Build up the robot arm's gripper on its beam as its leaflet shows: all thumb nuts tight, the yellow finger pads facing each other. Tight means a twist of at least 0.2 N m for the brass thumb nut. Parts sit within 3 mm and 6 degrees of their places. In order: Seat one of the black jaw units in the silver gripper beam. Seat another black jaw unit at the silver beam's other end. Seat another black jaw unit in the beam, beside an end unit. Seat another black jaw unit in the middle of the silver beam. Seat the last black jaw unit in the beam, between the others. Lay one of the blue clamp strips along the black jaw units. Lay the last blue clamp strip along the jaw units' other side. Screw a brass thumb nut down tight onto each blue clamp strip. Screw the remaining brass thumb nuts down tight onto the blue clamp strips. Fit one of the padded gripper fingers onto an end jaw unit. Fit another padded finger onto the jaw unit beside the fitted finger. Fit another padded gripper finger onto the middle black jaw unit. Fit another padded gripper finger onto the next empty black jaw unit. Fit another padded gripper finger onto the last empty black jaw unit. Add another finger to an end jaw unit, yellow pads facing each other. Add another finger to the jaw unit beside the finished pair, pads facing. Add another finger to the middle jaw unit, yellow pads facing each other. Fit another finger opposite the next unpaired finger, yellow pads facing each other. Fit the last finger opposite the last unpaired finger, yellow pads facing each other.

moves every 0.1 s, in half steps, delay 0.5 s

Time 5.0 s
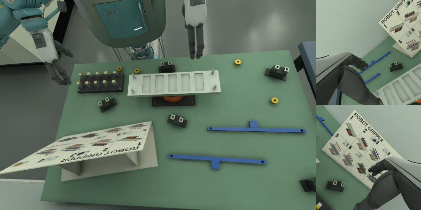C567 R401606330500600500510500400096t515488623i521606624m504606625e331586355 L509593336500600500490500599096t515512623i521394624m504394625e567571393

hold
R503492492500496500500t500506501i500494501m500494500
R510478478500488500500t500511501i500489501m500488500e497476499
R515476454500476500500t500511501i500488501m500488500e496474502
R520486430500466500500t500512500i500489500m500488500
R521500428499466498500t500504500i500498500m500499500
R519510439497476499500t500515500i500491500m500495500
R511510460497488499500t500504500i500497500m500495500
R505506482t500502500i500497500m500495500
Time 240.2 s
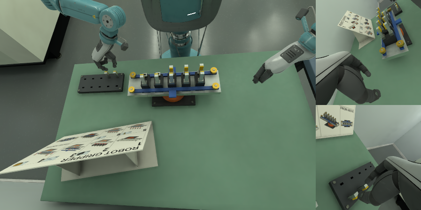C567 R421641352501600500403501474013t515527625i516567626m506544574e385581398 L571626318500600500588500548023t516480624i515426625m506456574e627582390

hold
hold
R500514500
R500528500t500503500i500497500
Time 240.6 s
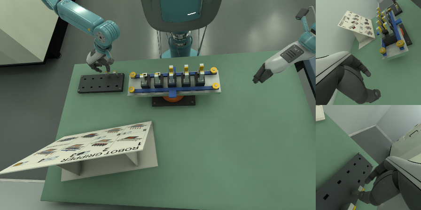C567 R412647354500600500400500501013t515527625i516567626m506544574e384583399 L571626318500600500588500548023t516480624i515426625m506456574e627582390

R500534500t500505500i500495500
R500528500t500505500i500495500
R500516500t500505500i500494500
R500506500t499505500i500494500
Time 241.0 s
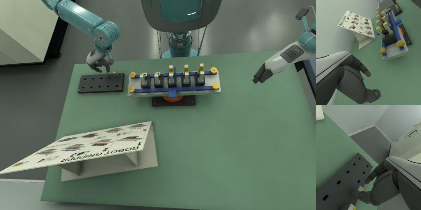C567 R412648354500600500400500502013t515527625i516567626m506544574e384583399 L571626318500600500588500548023t516480624i515426625m506456574e627582390

Rt500505500i501494500
Rt500503499i500496499
R500494500t501506497i501493497m500500498
R500486500t501510496i502489496m500500497
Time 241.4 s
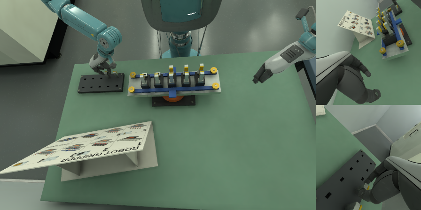C567 R412654354500600500400500502006t515532625i516562626m506544574e385586399 L571626318500600500588500548023t516480624i515426625m506456574e627582390

R500474500t501511496m500500497
R503464501500498500500t501511497m500500497
R511454500500486500500m500500497
R521446497500468500500m500500497
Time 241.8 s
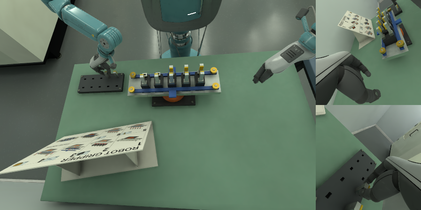C567 R412654354500600500400500502003t515533625i516559626m506544574e385586399 L571626318500600500588500548023t516480624i515426625m506456574e627582390

R534444494500444500500m500500497e494470511
R546446491500424500500e492470517
R552448488500414500500m500500497e487476525
R556450488500410500500e488482527
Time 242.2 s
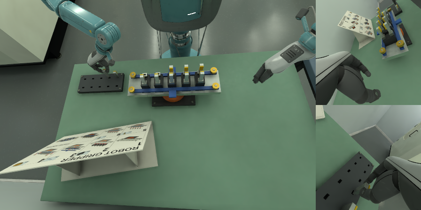C567 R412648354500600500400500500002t515534624i516558626m506544570e384584399 L571626318500600500588500548023t516480624i515426625m506456574e627582390

R562454486500408500500m500500497e486482528
R565456484500408500500
R566458482500408500500
R568460481502408499500i501489496m500501499
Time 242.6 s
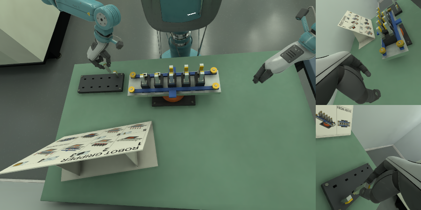C567 R420637353500600500409500458002t515534624i516558626m507544567e383579402 L571626318500600500588500548023t516480624i515426625m506456574e627582390

R570464480501408497500
R572466479499408498500
R574470479499408498500e509488485
R575474476501408497500e518484470
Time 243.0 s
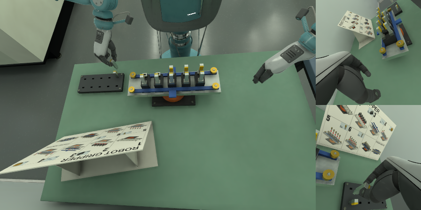C567 R433627350499600500454499411002t515534624i516558626m507544564e380575407 L571626318500600500588500548023t516480624i515426625m506456574e627582390

R574478474501408497500
R574482474499408498500
R572490475499408498500
R570496476499410498500
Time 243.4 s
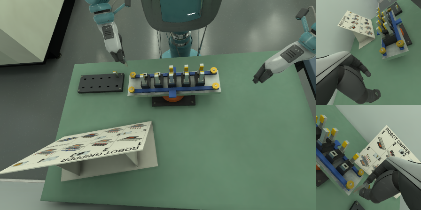C567 R447620346499600500519500402003t515534624i516558626m507545563e380574408 L571626318500600500588500548023t516480624i515426625m506456574e627582390

R566506475500414500500
R559516476500422500500
R545526482499442498500e554516448
R528530490499464498500e535512469
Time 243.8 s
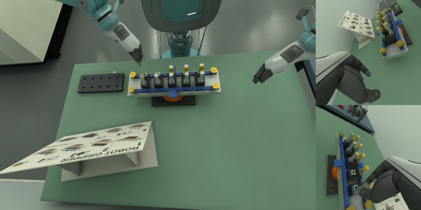C567 R463615341499600500575500434003t515534624i516558625m507545563e385572400 L571626318500600500588500548023t516480624i515426625m506456574e627582390

R513520494e516508486
R504510498e505508496
R499502498498500501500
hold
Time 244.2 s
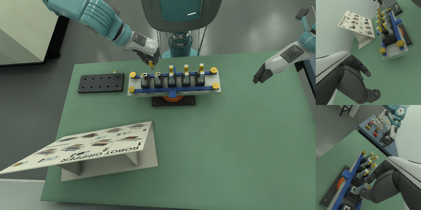C567 R476617336500600500599500487003t515534624i516558625m507545563e397575385 L571626318500600500588500548023t516480624i515426625m506456574e627582390

hold
R500500500
R503502501
R503504501t502510497
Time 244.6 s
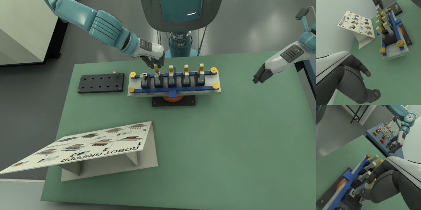C567 R479621335500600500600500497003t515534624i516558625m507545563e402577381 L571626318500600500588500548023t516480624i515426625m506456574e627582390

R502506499
R500506500
R500508500
R500510500
R500512500
R500512500
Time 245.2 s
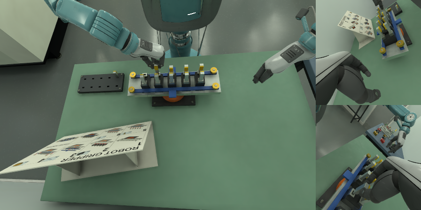C567 R479621335500600500600500497003t515534624i516558625m507545563e402577381 L571626318500600500588500548023t516480624i515426625m506456574e627582390

R500510500
hold
hold
hold
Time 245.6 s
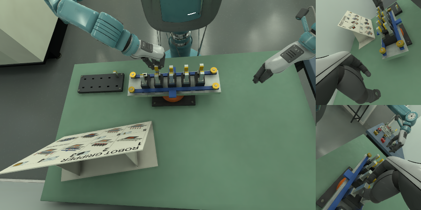C567 R479623335500600500600500497003t516534624i516558625m507545563e402578380 L571626318500600500588500548023t516480624i515426625m506456574e627582390

R500502500t501505499i501495499
R500504500t501500500i500499500
Rt500499500i500501500
Rt500498500i500501500
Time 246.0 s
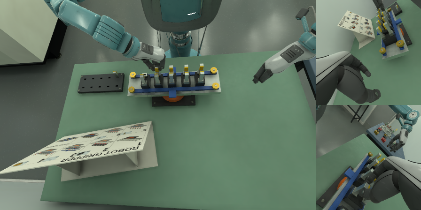C567 R479625335500600500600500497003t516534624i516558625m507545563e402579380 L571626318500600500588500548023t516480624i515426625m506456574e627582390

R498496501t500498500i500502500
R500490500t500498500i500503500
R500478500t499495500i499506500m500498503
R498466501500502500500t499497500m500498505
R490458502502514499500m500499508
